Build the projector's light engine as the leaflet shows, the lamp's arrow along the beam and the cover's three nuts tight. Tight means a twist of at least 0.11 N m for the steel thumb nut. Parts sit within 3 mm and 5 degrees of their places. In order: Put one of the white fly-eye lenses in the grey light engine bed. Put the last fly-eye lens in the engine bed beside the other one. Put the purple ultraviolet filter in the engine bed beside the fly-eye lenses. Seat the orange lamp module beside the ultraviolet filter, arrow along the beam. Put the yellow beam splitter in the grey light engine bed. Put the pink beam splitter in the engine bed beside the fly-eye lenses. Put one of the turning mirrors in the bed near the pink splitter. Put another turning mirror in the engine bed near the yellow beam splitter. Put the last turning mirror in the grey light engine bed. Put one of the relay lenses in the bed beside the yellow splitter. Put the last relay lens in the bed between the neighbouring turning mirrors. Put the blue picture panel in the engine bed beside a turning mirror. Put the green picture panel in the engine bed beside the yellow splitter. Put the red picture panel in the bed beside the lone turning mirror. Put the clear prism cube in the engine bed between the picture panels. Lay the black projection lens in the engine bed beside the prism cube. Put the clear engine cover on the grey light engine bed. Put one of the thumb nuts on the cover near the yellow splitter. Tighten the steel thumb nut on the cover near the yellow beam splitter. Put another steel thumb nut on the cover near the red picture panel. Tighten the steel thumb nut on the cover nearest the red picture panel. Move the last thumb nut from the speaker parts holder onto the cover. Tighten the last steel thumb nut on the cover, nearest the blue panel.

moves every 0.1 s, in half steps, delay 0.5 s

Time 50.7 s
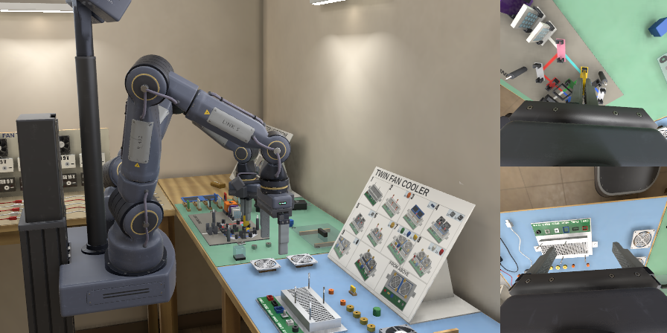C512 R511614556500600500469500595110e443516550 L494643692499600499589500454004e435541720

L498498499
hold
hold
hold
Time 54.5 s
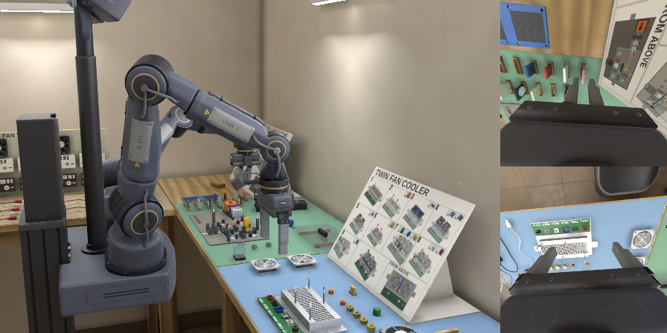C512 R511614556500600500469500595110e443516550 L492636786500600499595501530018e432565739

L500496496
hold
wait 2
L497512497502500501500
L495526496
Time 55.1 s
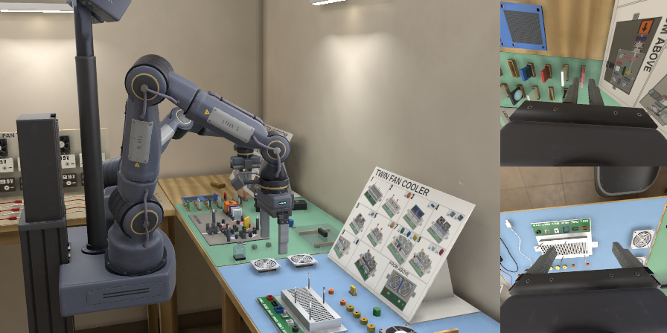C512 R511614556500600500469500595110e443516550 L493639786500600499595500530018e432565739

L495536496
L496532499
L496522499
L498508499500500500482
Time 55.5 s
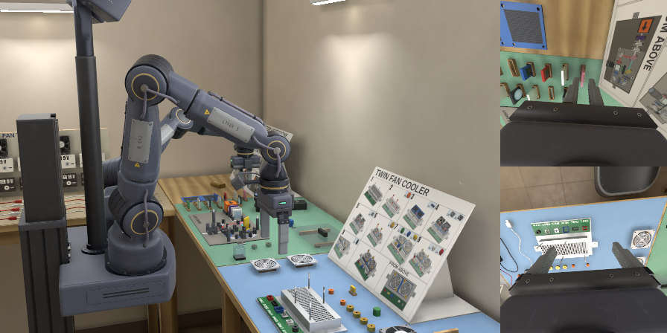C512 R511614556500600500469500595110e443516550 L493638786500600499595500530018e432565739

hold
hold
hold
hold
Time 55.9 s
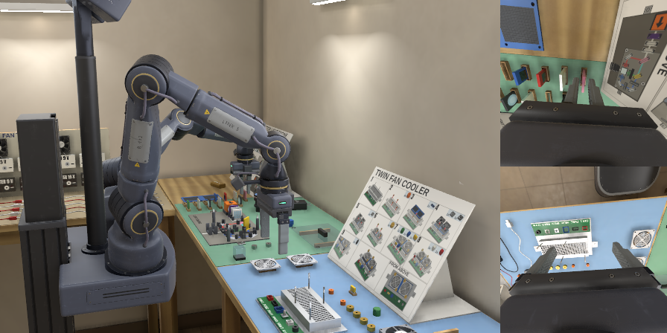C512 R511614556500600500469500595110e443516550 L492645786499600500595500530018e432567740

hold
L498496499
L498482499
L499462497
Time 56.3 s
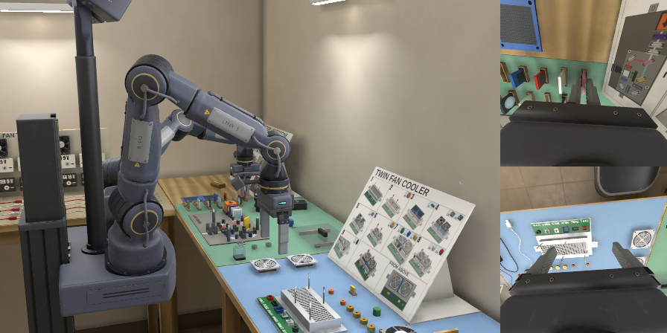C512 R511614556500600500469500595110e443516550 L492646786499600500595501530005e432567740

L499432497
L500414489500502500500
L498420454500512500500
L498444414500524500500
L494472385500532500500
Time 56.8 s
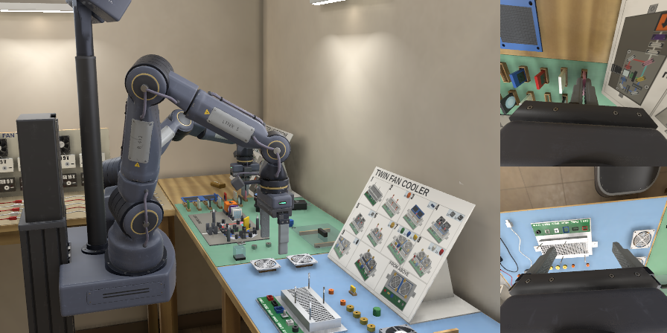C512 R511614556500600500469500595110e443516550 L492645786499600500595501530004e432567740

L494490372500536500500
L494498366500540500500
L496498366498540499500e474456473
L494498366497538501500e481466476
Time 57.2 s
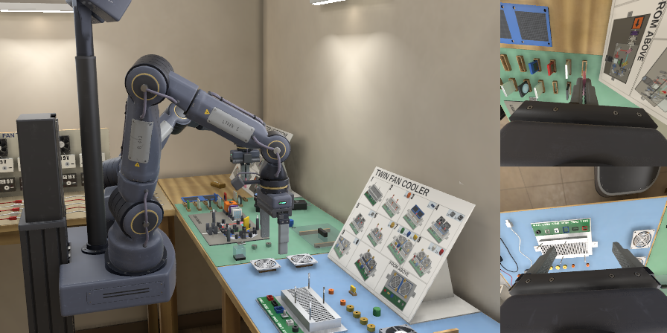C512 R511614556500600500469500595110e443516550 L492630782500600500596500527004e430559737

L493500363497540501500
L496498366500540500500
L496500368498538499500
L495504381498534499500
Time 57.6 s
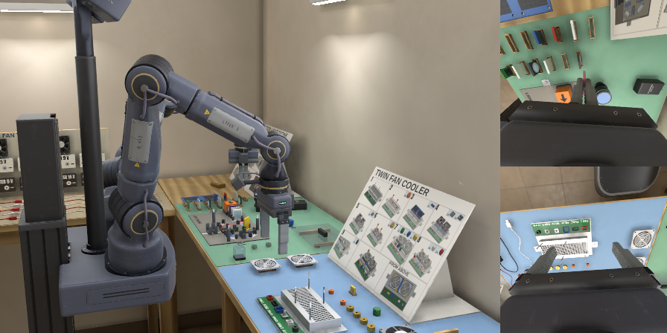C512 R511614556500600500469500595110e443516550 L491627757500600501600500502004e422543730

L494514400499530502500
L496534435500520500500
L497554467
L498556493498502499500
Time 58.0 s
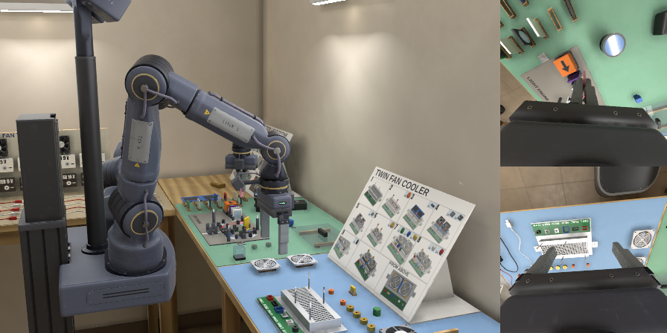C512 R511614556500600500469500595110e443516550 L490627730500600501597500474004e418536724

L499544497
L498524499
hold
hold
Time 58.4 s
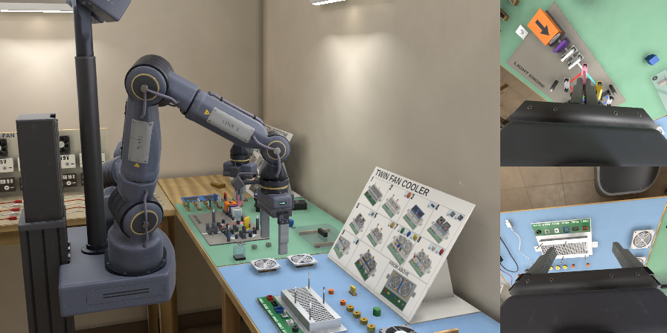C512 R511614556500600500469500595110e443516550 L489631709500600501589501455004e421535721

hold
hold
hold
L499500502
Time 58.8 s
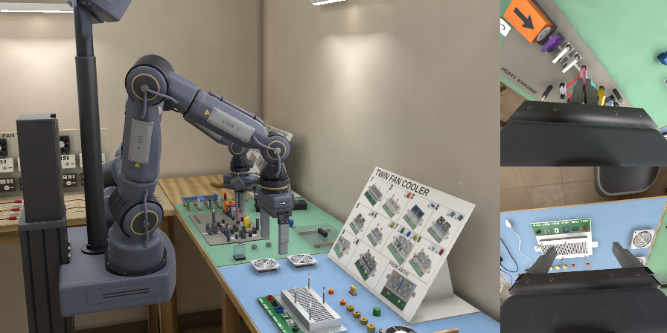C512 R511614556500600500469500595110e443516550 L489640708500600500589500454004e425538723

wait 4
L497500501
L497502501
L497506501
L498510499
L498512499
L498510499
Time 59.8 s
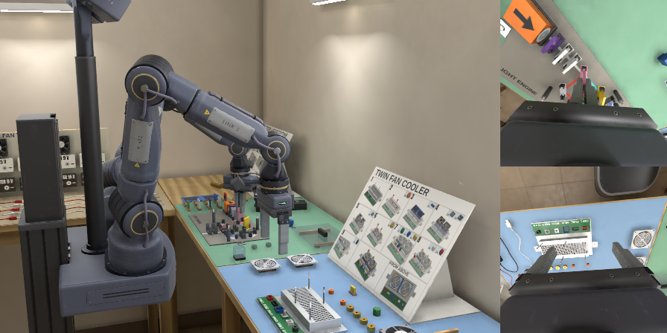C512 R511614556500600500469500595110e443516550 L489640709500600500589500454004e425538723

L498510499
L498510499
L498512499
L498508499
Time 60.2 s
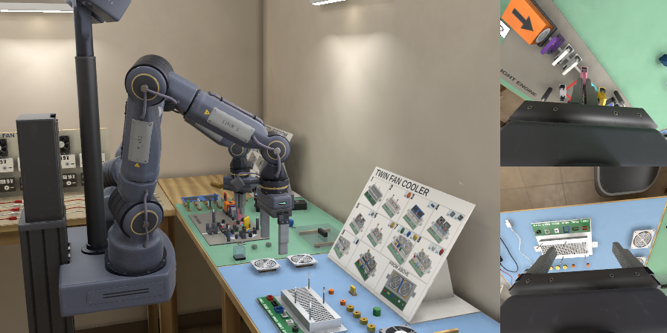C512 R511614556500600500469500595110e443516550 L489642709500600500589500454004e426539723

hold
hold
L498502499500498500514
L498502499500498500508
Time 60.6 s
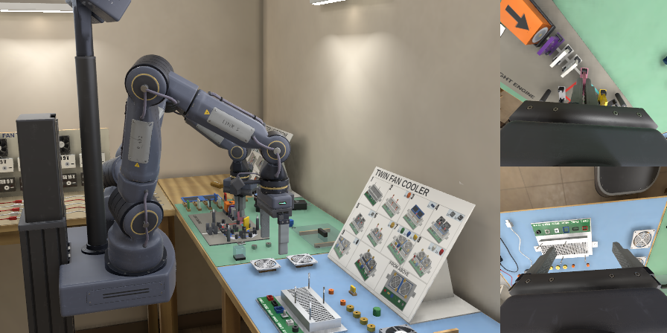C512 R511614556500600500469500595110e443516550 L489644709500600500589500454004e427540724

hold
hold
hold
L497498501
L498488499
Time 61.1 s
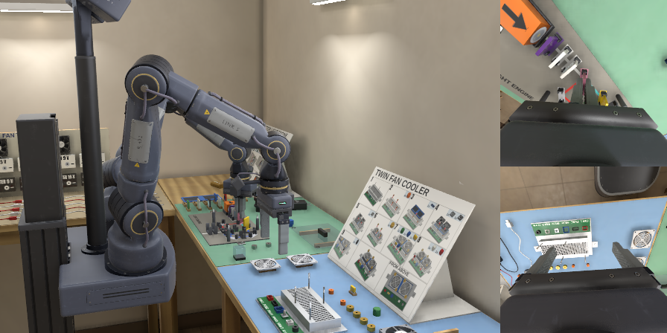C512 R511614556500600500469500595110e443516550 L489645709500600500589500454004e427540724

L498472499
L490454509500496500500
L472440530500486500500
L448448555500474500506
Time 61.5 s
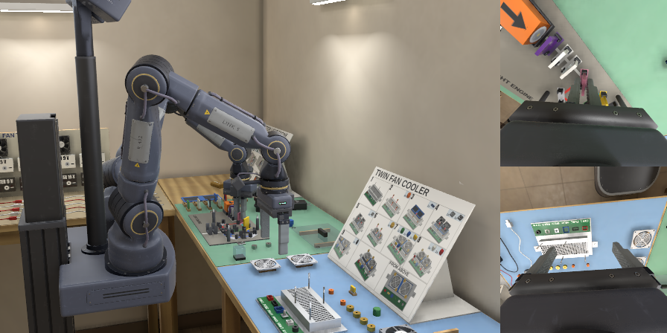C512 R511614556500600500469500595110e443516550 L489645709500600500589500455012e427540724

L426472579500460500500
L411492595500452500500
L408500598500450500500
L408500598500450500500
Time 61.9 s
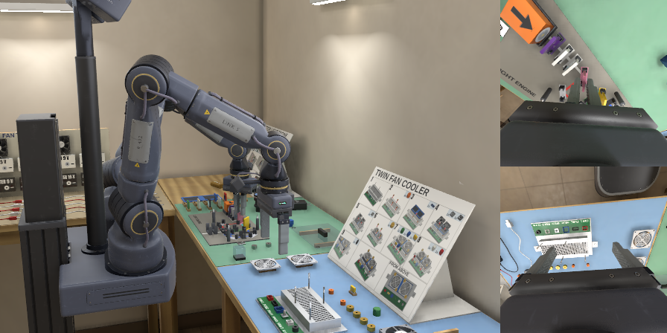C512 R511614556500600500469500595110e443516550 L488639710500600500590500456012e422536723

L407500600500450500500
L411500595500452500500
L416502588500456500500e465500502
L437508566500466500500
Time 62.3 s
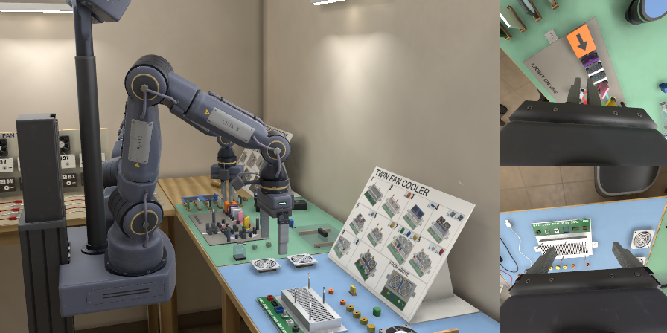C512 R511614556500600500469500595110e443516550 L475634725500600500598500479012e410531721

L463522537502480501500
L487524512
hold
L498502499500500500500
